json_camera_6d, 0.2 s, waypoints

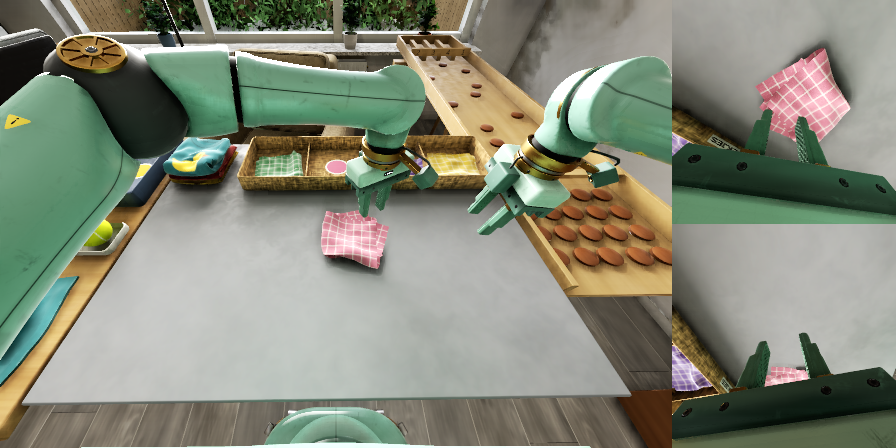R 271 -11 417, -13 60 79, 0 80 -60, 40. L 76 -36 470, 0 62 79, -88 37 -30, 31. Base. Head 0 52. Camera 1205, 0 -62 -78
{"right": {"position": [0.271, -0.011, 0.417], "rotation": [0.991, 0.078, 0.105, 0.002, 0.798, -0.603], "gripper": 0.040}, "left": {"position": [0.076, -0.036, 0.470], "rotation": [0.476, 0.693, -0.541, -0.880, 0.372, -0.296], "gripper": 0.031}, "base": [0.000, 0.000, 0.000], "head": [-0.002, 0.901]}

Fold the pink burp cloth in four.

{"right": {"position": [0.281, -0.012, 0.417], "rotation": [0.991, 0.081, 0.108, 0.002, 0.794, -0.608], "gripper": 0.035}, "left": {"position": [0.085, -0.035, 0.475], "rotation": [0.600, 0.633, -0.488, -0.800, 0.465, -0.380], "gripper": 0.031}, "base": [0.000, 0.000, 0.000], "head": [-0.003, 0.900]}
